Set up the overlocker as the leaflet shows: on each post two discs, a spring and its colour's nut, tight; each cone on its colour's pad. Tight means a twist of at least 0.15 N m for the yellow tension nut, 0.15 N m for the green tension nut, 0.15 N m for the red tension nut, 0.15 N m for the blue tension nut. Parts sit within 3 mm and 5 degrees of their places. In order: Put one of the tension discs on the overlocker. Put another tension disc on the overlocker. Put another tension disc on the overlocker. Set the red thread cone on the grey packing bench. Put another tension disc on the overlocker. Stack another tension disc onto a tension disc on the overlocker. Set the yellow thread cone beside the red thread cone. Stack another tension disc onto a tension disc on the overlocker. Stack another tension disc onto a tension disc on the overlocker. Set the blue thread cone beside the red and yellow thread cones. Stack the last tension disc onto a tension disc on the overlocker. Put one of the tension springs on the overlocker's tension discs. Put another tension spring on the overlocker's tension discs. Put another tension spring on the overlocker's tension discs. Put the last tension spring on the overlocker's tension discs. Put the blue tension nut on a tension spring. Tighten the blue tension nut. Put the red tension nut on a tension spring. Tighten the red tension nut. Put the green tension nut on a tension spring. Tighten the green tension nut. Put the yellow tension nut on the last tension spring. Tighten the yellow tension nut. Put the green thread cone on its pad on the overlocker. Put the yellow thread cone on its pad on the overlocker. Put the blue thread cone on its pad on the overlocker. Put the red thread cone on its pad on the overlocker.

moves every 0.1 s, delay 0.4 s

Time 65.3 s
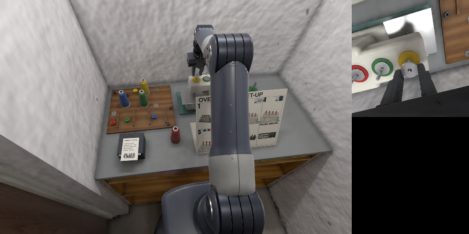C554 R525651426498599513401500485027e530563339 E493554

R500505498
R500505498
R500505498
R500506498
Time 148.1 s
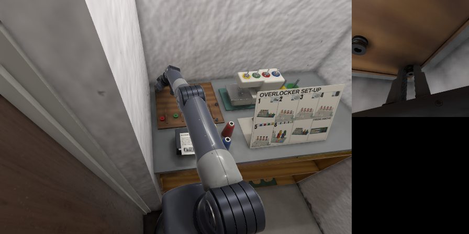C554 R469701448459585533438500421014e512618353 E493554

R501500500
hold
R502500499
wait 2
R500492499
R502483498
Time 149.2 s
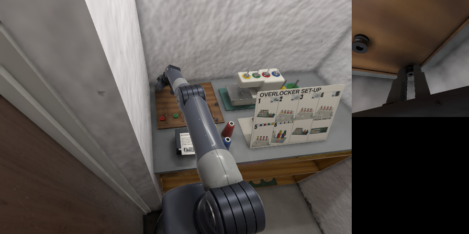C554 R469699448458585533438500421014e512617353 E493554

R547472494499508499500
R548473493499509499500
R548475493499508499500
R548475495499508499500
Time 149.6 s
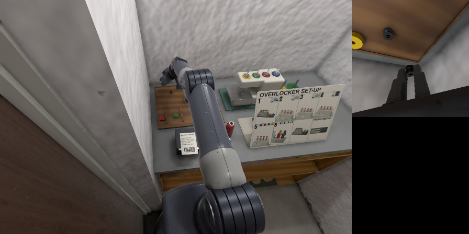C554 R481686447460585534434500425014e517600353 E493554

R548476495499508499500
R549477495499508499500
R550478494499509500500
R552479494499509500500
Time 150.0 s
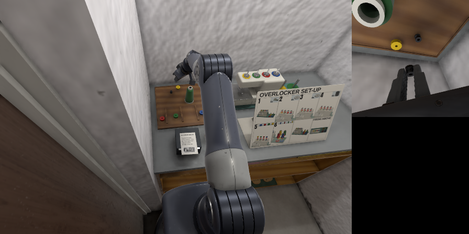C554 R502674445466586538425500434014e526583350 E493554

R550480495500508499500
R550479495500508499500
R549480493500509500500
R550481492500509500500
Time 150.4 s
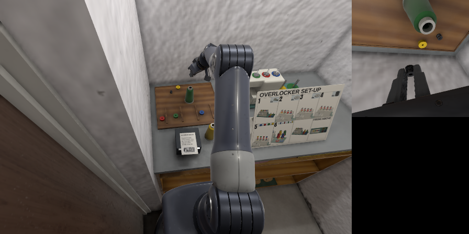C554 R524665443471587541417499444014e536573345 E493554

R551481493501508500500
R550482494501508500500
R551483494501509500500
R551484493501509500500
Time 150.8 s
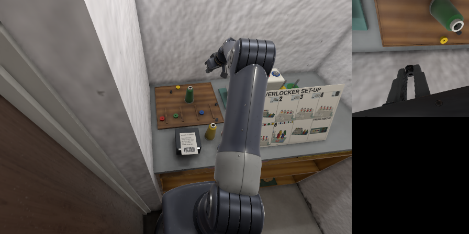C554 R546656441477587544410500455014e545567341 E493554

R550484493501508500500
R551484493501508500500
R551485494501508500500
R552488494501508500500
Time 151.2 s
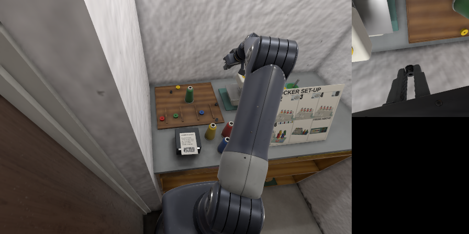C554 R568649439483586548405500467014e554564337 E493554

R549493493501507500500
R544498492501505500500
R529505494
R514511497
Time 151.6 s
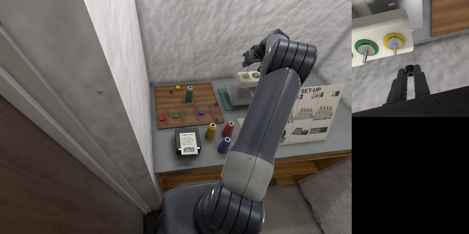C554 R591642436489585551402500479014e563564334 E493554

R504508498
hold
hold
R499499499
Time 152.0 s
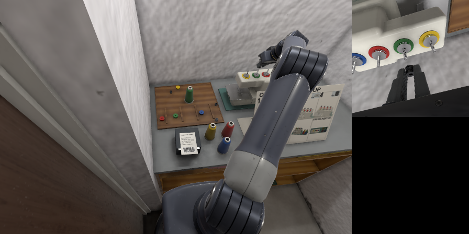C554 R607643434492585552401500485014e571569333 E493554

hold
hold
R499499499
R498499499
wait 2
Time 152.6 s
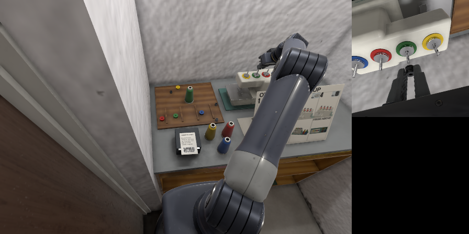C554 R607645434492585552401500485014e572570333 E493554

hold
R500500499
R500503499
R501504499
R501504499
R500503499
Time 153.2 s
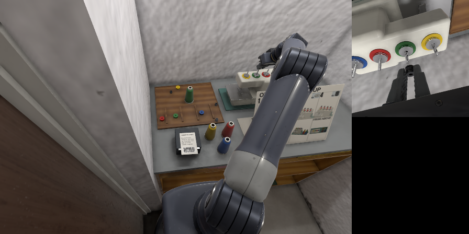C554 R607645434492585552401500485014e572569333 E493554

R500502500
R500501500
hold
R499500499
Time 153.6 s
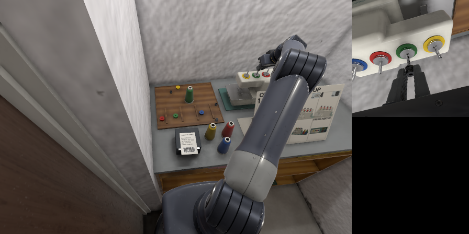C554 R607647434492585552401500485014e572571334 E493554

R499501498
hold
R501500498
R501501498
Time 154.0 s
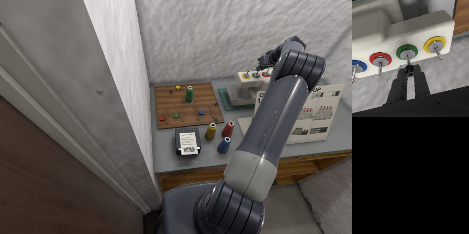C554 R607648434492585552401500485014e572571334 E493554

R500503498
R500504498
R499504499
R499504499
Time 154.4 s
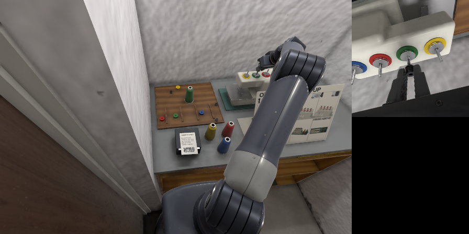C554 R608648434492585552401500485014e573571334 E493554

R500503499
R500503499
R500504499
R499505499
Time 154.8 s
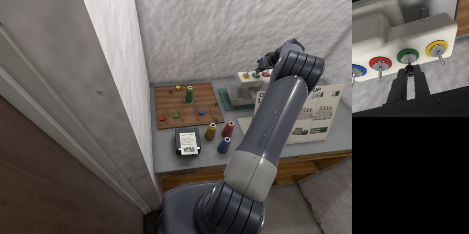C554 R607651434492585552401500485014e573572334 E493554

R500504499
R500504499
R500503499
R499503498
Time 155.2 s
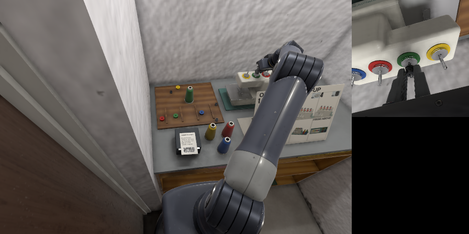C554 R608653434492585552401500485014e573573335 E493554

hold
hold
R499500499500500500515
R499500499500500500514
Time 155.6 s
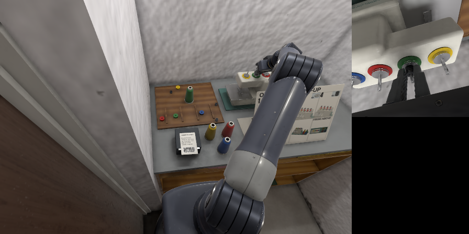C554 R608655434492585552401500485014e573574335 E493554

hold
R500499499
hold
hold
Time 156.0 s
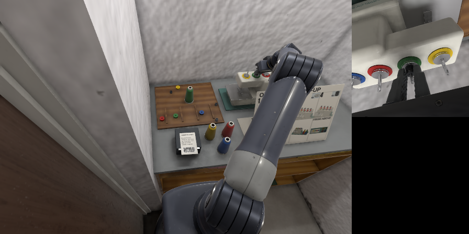C554 R607655434492585553401500485018e573574335 E493554

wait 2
R499490499
R498480499
R490470500499500500500
R479466502
R464474503498500500500
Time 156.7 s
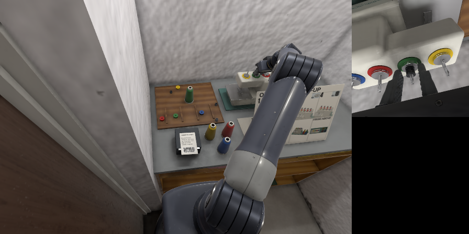C554 R608655434492585552401500485028e573574335 E493554

R452487502497499499500
R448498502497499499500
R449504503497500500500
R449508504496499500500
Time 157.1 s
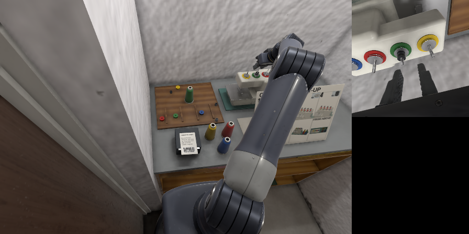C554 R603644435492585552401500485028e570568333 E493554

R450511505497499499500
R451515504497499499500
R451517504497499500500
R452519503497500500500
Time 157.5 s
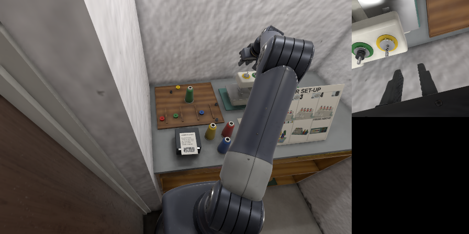C554 R581642436492588548401500484028e558561334 E493554

R452520502497500500500
R452520502497499499500
R454519502497499499500
R454521502496499500500
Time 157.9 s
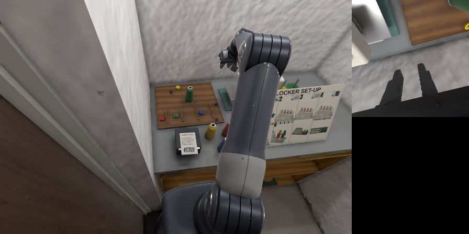C554 R559648439493590543401500483028e548562337 E493554

R454523503496499500500
R455524504497499500500
R455525503497499500500
R455526502497500500500
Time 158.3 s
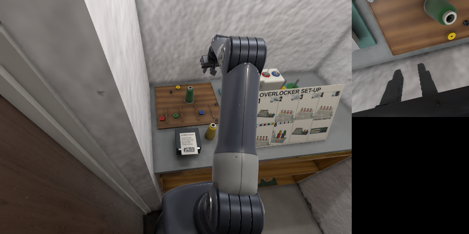C554 R538658440494592538402501482028e538566341 E493554

R456527502497500499500
R458529501497499499500
R460531501498499500500
R465531502498499500500
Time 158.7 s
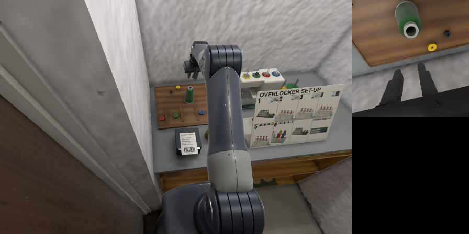C554 R518669441494594533402500481028e527575346 E493554

R470530503
R482524502
R492518500500500501500
R499509500
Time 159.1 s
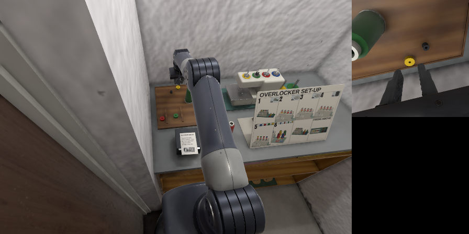C554 R499682442495596529402500480028e517589350 E493554

hold
hold
hold
hold
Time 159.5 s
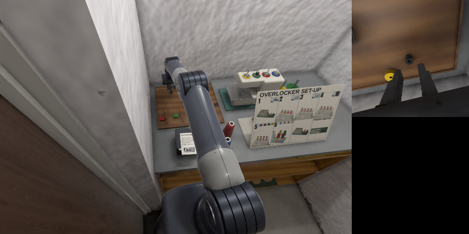C554 R490693443494596527402500480028e512602352 E493554

hold
hold
R502498499
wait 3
R500505500
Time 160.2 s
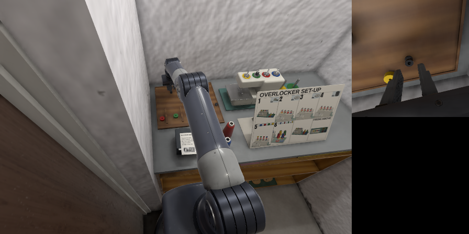C554 R490694443494596527402500480028e512602352 E493554

R500510500
R500515500
R500516500
R501513499
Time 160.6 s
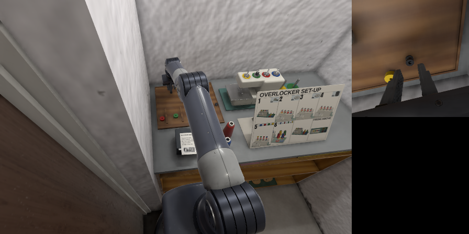C554 R491694443494596527402499480028e512603352 E493554

R501509498
hold
hold
R501499500500500500472
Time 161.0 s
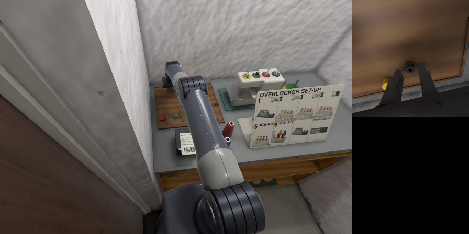C554 R490700444494596527402500480028e512608353 E493554

hold
hold
hold
hold
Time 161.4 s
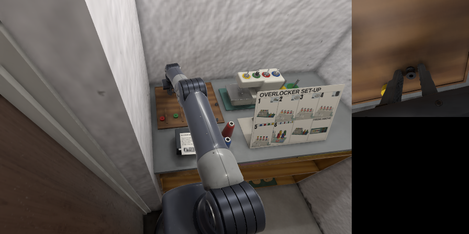C554 R490702444494596527402500480028e512610353 E493554

R500499499
hold
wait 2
R501490499
R502480499
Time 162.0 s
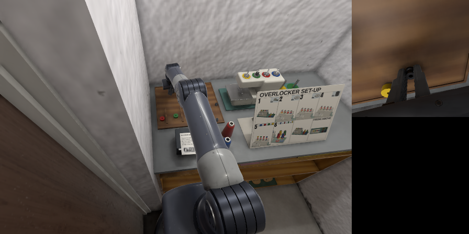C554 R490702444494596527402500480014e512610353 E493554

R511469498
R522464496
R534461496
R542463494500501500500
R545466493
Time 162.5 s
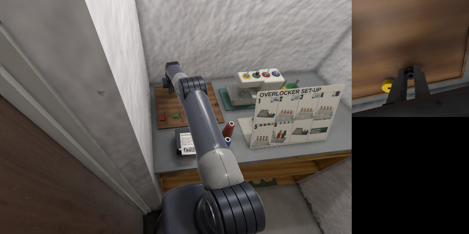C554 R491698444494596527402500480014e512606353 E493554

R545468493499501499500
R546470493
R547473493500501500500
R550473493
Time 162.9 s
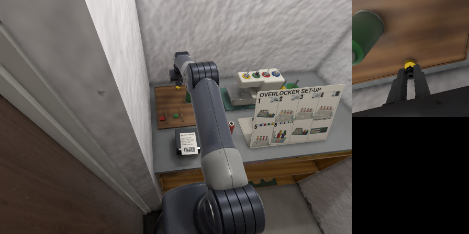C554 R504683442494596527402499480014e520589351 E493554

R551472493500501500500
R549472494
R549472494
R551474494500501500500
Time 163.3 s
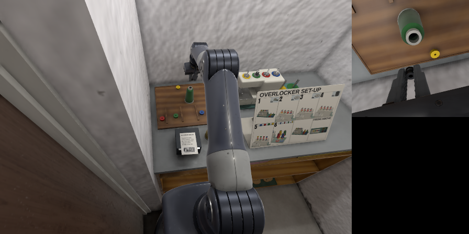C554 R524670440495596527402500482014e530577347 E493554

R550476494
R551478493
R551479493500501499500
R551481493
